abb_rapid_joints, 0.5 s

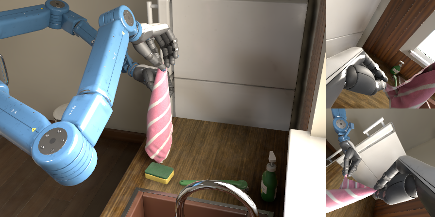R joints 81 75 -56 127 78 -64 3, 663 -329 426, 41 -12 -90, 67 71 21, 0, tips 18 59 177, 31 73 179, 5 72 178, -18 70 173, -39 73 155. L joints 86 28 -108 97 133 4 30, 727 -191 216, -26 -90 -34, -96 27 1, 0, tips 20 -59 177, 31 -73 179, 5 -72 178, -18 -70 173, -39 -73 155. Torso joints 483. Camera 105 -1440 1001, 38 77 -52, 88 -47 -4
T_ROB_R: MoveAbsJ [80.8,75.3,-55.9,126.8,77.7,-64.0,2.5], vmax, fine, tool0;
T_ROB_R: g_MoveTo 0.0;
T_ROB_R: Set_thumb [18.3,59.0,176.7];
T_ROB_R: Set_index [30.9,73.4,179.1];
T_ROB_R: Set_middle [5.2,72.1,177.6];
T_ROB_R: Set_ring [-17.9,70.2,172.9];
T_ROB_R: Set_little [-39.1,72.7,154.9];
T_ROB_L: MoveAbsJ [86.1,28.1,-108.0,97.1,132.6,4.5,30.2], vmax, fine, tool0;
T_ROB_L: g_MoveTo 0.0;
T_ROB_L: Set_thumb [19.5,-59.3,177.0];
T_ROB_L: Set_index [31.5,-72.7,178.9];
T_ROB_L: Set_middle [5.4,-72.2,178.2];
T_ROB_L: Set_ring [-17.6,-70.1,172.8];
T_ROB_L: Set_little [-39.2,-72.8,154.8];
Set_torso [483.5];

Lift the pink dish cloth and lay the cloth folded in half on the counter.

T_ROB_R: Set_thumb [22.5,76.2,170.9];
T_ROB_R: Set_index [29.1,61.5,175.1];
T_ROB_R: Set_middle [5.6,68.8,176.1];
T_ROB_R: Set_little [-39.0,72.7,154.9];
T_ROB_L: Set_thumb [22.7,-76.9,170.9];
T_ROB_L: Set_index [29.4,-61.3,175.0];
T_ROB_L: Set_middle [5.9,-68.0,176.3];
T_ROB_L: Set_ring [-17.6,-70.6,172.8];
T_ROB_L: Set_little [-39.0,-73.2,154.6];
